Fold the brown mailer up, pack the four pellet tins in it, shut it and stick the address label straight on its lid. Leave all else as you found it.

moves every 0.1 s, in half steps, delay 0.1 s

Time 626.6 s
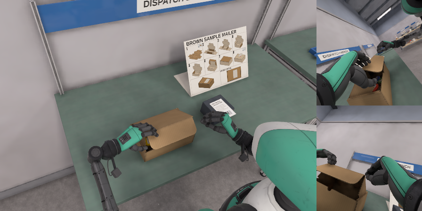C548 R560696404412532534478408531000t514545623i520553626m504551625r488552622l473554609e676707333 L505701383567566534450574455055t515488624i521418625m504419625r487417622l472416609e495708287

R487496458505500504500t501494502i501502500m500504501r500503500l500503500 L493502508481500493500
R476500458504500501500t501491502i500505500m500507501r500505500l500506500 L493506508483500493500
R465504458501502498500t500495501i500502500m500503501l500503500 L490508509485500494500m499501500
R459506458499504497500t500494500i500504500m500505500r500505500l500505500 L490508509485500494500r500501500
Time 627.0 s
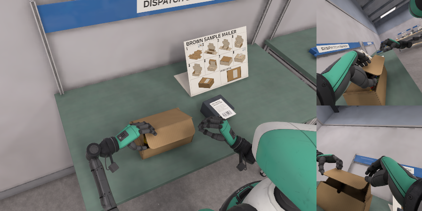C548 R555696395412531536480407530005t515537625i521557626m504557625r488557622l473560609e673709326 L503702384570566525453570447055t515488624i521418625m504420625r487417622l472416609e493706290

R459506458499504497500t500498500i500501500m500501500r500502500l500501500 L490508509483500493500m500500501
R460506460499504497500t500495500i500504500m500504500r500504500l500504500 L490510509483500493500m500499501r500502499
R460506460499504497500t500499500i500502500m500502500r500501500l500502500 L491510512485500494500
R457508461498504495500t500495500i500506500m500506500r500506500l500506500 L492510510489500496500r500503500
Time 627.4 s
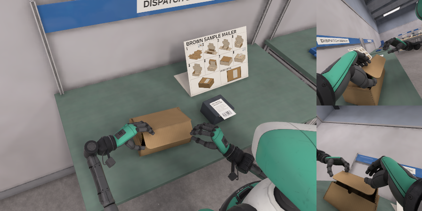C548 R547697387414532539479407531013t515533625i521561626m504561625r488561622l473563609e664713318 L502704386574565518456566439055t515488624i521418625m504420626r487417621l472416609e492703293

R457510461496504494500t500499500i500501500m500501500r500501500l500501500 L492508510491500496500m500499500r500503500
R457510461494504493500t500494500i500506500m500506500r500506500l500506500 L492510510493500495500m500498499
R461510463492504493500t500495500 L492510510493500495500
R475504477496504494500 L495506507
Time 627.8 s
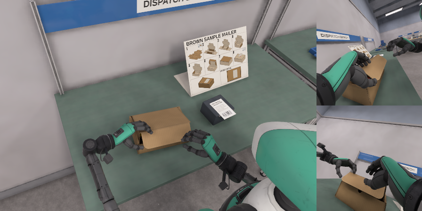C548 R538700379417538540476410535023t515528625i521566626m504566625r488566622l473569609e656714309 L500706388576563514458564436055t515488624i521418625m504418625r488418621l472416609e491702296

R490500492
hold
Re508502512 Lr500502501
hold
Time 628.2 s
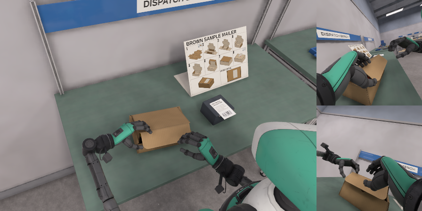C548 R537700378418539541475410536026t515526625i521568626m504568625r488568622l473570609e654714307 L500706388576563514458564435056t515488624i521418625m504418625r488418621l472416609e491702297

R500500500
hold
Re505502509
hold
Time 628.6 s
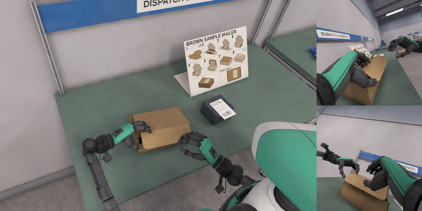C548 R537700378417539541475410536026t515526625i521568626m504568625r488568622l473570609e655714308 L500706388576563514458564435056t515488624i521418625m504418625r488418622l472416609e491702296

hold
Re508502512
Lr500501499
Re510502519
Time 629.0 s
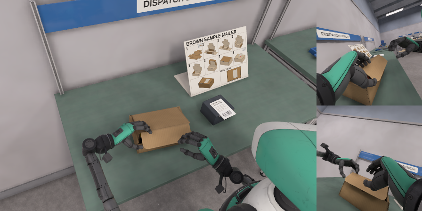C548 R537700378417539541475410536026t515526625i521568626m504568625r488568622l473570609e656714311 L500706388576563514458564435056t515488624i521418625m504418625r488418622l472416609e491702296

Re512504524
Re518504535
Re524504553 Lr499501500
R495500496t500498500i500502500m500502500r500502500l500502500e525502566 L499500502
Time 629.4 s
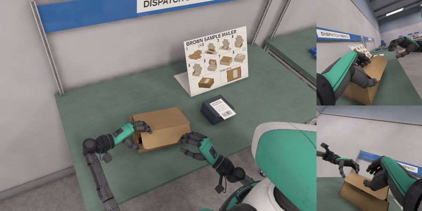C548 R537700378417539541475410536026t515526625i521568626m504568625r488568622l473570609e660715318 L500706388576563514458564435056t515488624i521418625m504418625r488418621l472416609e491702296

R481504484497502497500t500497500i500503500m500503500r500503500l500503500e499508534 L496506505496500499500r499500500
R466508471494504493500t500498500i500502500m500502500r500502500l500502500 L493508508495500496500
R463510470494504493500t500497500i500503500m500503500r500503500l500503500 L492510510495500496500
R467508476494504493500 L492508510m500501501r500501501
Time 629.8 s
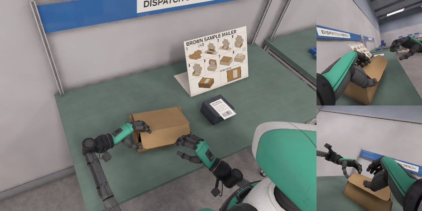C548 R532701373420543541473412539031t514524625i521570626m504570625r488570622l473573609e656717319 L499707389577562512460563434056t515488624i521418625m504418625r487417621l472416609e491701299

R471508482494502493500t501497500i500503500m500503500r500503500l500503500 L493510512
R473508483494502493500e479510520 L493510512498500499500r501502501
R473508483494502493500t500497500i500502500m500502500r500503500l500502500e480512533 L494510510r501502500
R474508485496502494500t500498500r500502500e482512534 L494508509497500501500
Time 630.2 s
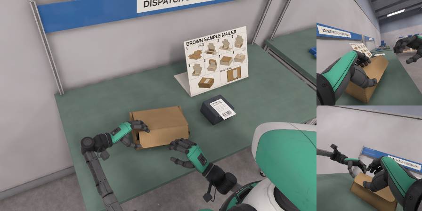C548 R526703370423548541470415543037t515521625i521573626m504573625r488574622l473576609e651719322 L497709391578562512460563434055t515488624i521418625m504419626r488417622l472416609e491699302

R485504490 Lm500499500
R495502496498500499500 L499502502
hold
Lm499498499
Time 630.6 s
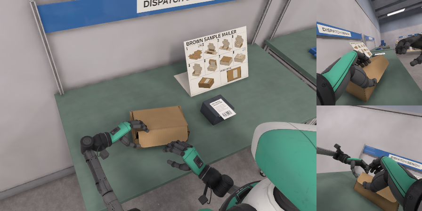C548 R524704368423550541469416545039t515520625i521574626m504574625r488575622l473576609e650720324 L497710392577562511460562433055t515488624i521418625m504419626r488417622l472416609e491699302

Lr500502499
hold
R498498499 L499500502
R496492500503496503500e500502515 Lr499503500
R490482498505490509500e501502530 Lm499499501
R486474497507484514500e503502546 Lm500500501
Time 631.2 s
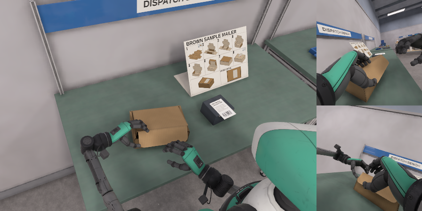C548 R523703368422548540470415543039t515520625i521574626m504574625r488575622l473576609e650720327 L497710392577562511460562433056t515488624i521418625m504417625r488418621l472416609e491698303

R483466495510476517500e503502562 Lm500501500
R480464492512468518500e503500579
R480462492513460516500e503494594
R482468491513454512500e503484605 Lr500501500
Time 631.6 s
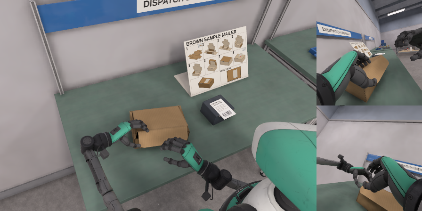C548 R519696366411536527473409531039t515520625i521574626m504574625r488575622l473576609e651720342 L497710392577562511460562433056t515488624i521418625m504418625r487418621l472416609e491698303

R487476495512450503500e506472614
R493486501511450494500e507460617
R500496517509452482500e507448617
R507506535507460471500
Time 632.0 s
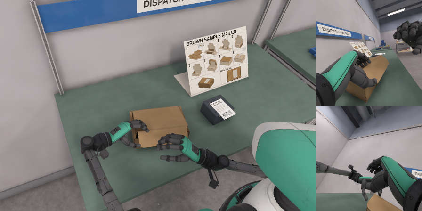C548 R516692365406535498465407512039t515520625i521574626m504574625r488575622l473576609e652712366 L497710392577562511460562433055t515488624i521418625m504418625r487418621l472416609e491698303

R514508555506470464500e514428605
R521508577504482457500e517424587 Lr500501501
R529504594502496453500e520420575
R536494605499508454500e524414564
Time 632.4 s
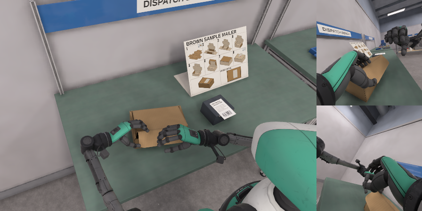C548 R520694377421559483440420500039t515520625i521574626m504574625r488575622l473576609e656697385 L497710392577562511460562433055t515488624i521418625m504418625r487418622l472416609e491698302

R540488609497518458500e526420549
R541476607497524464500e524426536
R540472598497526471500
R536470583497526480500e519450516 Lr501500499
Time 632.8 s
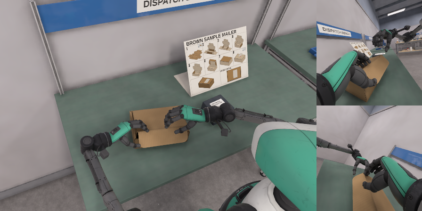C548 R529692399439579491421440511039t515520625i521574626m504574625r488575622l473576609e661682393 L497710392577562511460562433055t515488624i521418625m504418625r487418622l472416609e491698302

R529474563499522487500
R520482540499516491500
R510490519
hold
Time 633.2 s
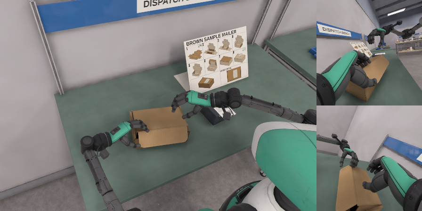C548 R535688411446584498418448523039t515520625i521574626m504574625r488575622l473576609e663677394 L497710392577562511460562433055t515488624i521418625m504418625r488418621l472416609e491698303

Lr499501500
R501500498
hold
R493504508499498497500t500506500i500494500m500495500r500495500l499496500
R477510521499494493500e468502515
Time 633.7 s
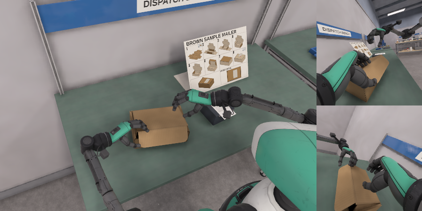C548 R535688412446584498418448523039t515520625i521574626m504574625r488575622l473576609e662677394 L497710392577562511460562433055t515488624i521418625m504418625r487418621l472416609e491698303

R464516531497490490500t500511500i500489500m500490500r500490500l500491500
R462518536497488490500t500505500i500493500m500495500r500495500l500493500
R462520535497488490500t500505500i500493500m500494500r500494500
R462518535500488489500t500504500i500493500m500494500r500494500l500495500
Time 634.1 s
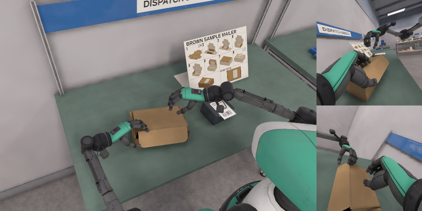C548 R529691418452587492413454518020t515529625i521563626m504565626r488566622l472568609e651678398 L497710392577562511460562433055t515488624i521418625m504418625r487417621l472416609e491698303

R463518533500490489500t500504500i500493500l500495500
R466520532499492491500t500505500i500493500m500494500r500494500l500495500 Lr500501501
R468526530499492493500t500505500i500492500m500494500r500494500l500495500
R470526531499492493500t500505500m500494500r500494500l500495500
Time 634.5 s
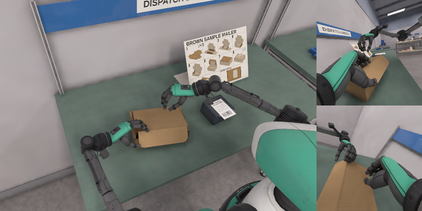C548 R522696424459590488409460512008t515533625i521556626m504559626r488560622l472562609e639680401 L497710392577562511460562433055t515488624i521418625m504418625r487417622l472416609e491698303

R470524531499492493500t500505500m500494500r500494500l500494500 Lr500501500
R470524531499492491500t500505499m500495499r500494500l500494500
R474524526499494493500t500506500l500495500
R484522517t500503499i500498499m500499499
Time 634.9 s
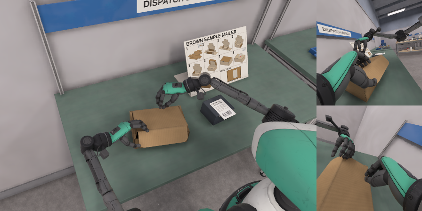C548 R516701431465592484406466506000t515539625i521551626m504552625r488552622l472555609e627679401 L497710392577562511460562433055t515488624i521418625m504418625r488418622l472416609e491698302

R494520510t501510497i499494498m500498499
R496520509t502518492i499489495m500495498
R494520509t502522490i499487494m500494497 Lr500501499
R492522510m500495498
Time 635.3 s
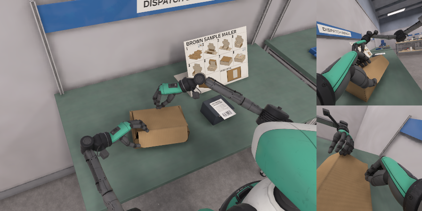C548 R514706433466593484406467506000t515543623i521551626m504549624r488551622l472553609e624680401 L497710392577562511460562433055t515488624i521418625m504418625r488417622l472416609e491698302

R493516506
R497508503
Rt503518492i497488495
hold
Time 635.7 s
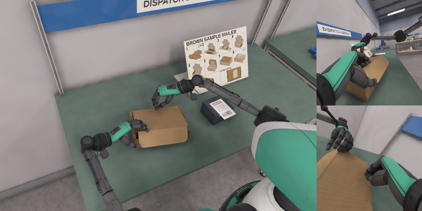C548 R513709434466593484406466506000t515545623i523551625m504549624r488551622l472553609e623681400 L497710392577562511460562433056t515488624i521418625m504418625r488417621l472416609e491698303

hold
Lr500501501
hold
L499492502
R500500500 L500486504
L500482506
